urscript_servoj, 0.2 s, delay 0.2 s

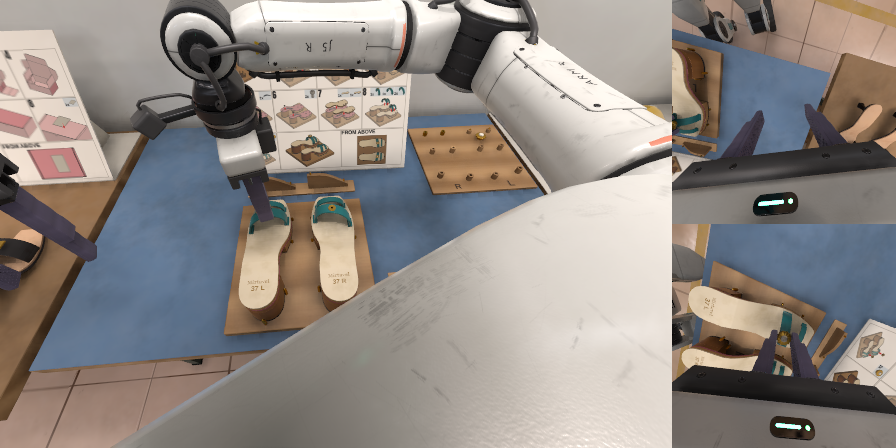R joints 91 26 -86 98 -88 95 -6, 446 -79 103, 0 0 -100, 98 -20 0, 25. L joints 111 43 -101 101 105 -91 52, 456 202 158, 0 0 -100, 7 100 0, 76. Torso joints 354. Head -31 55. Camera 132 -38 462, 49 -30 -82, -52 -85 0
servoj([1.5923, 0.4513, -1.4944, 1.7177, -1.5385, 1.6529, -0.1017]) # right
rq_move(206) # right
servoj([1.9312, 0.7582, -1.7644, 1.7646, 1.8391, -1.5819, 0.9151]) # left
rq_move(103) # left
set_torso([0.354])
set_head([-0.5491, 0.9579])

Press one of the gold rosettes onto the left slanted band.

servoj([1.5765, 0.4520, -1.5044, 1.7168, -1.5541, 1.6380, -0.1044]) # right
rq_move(255) # right
servoj([1.9301, 0.7564, -1.7646, 1.7605, 1.8392, -1.5821, 0.9128]) # left
set_head([-0.5471, 0.9579])
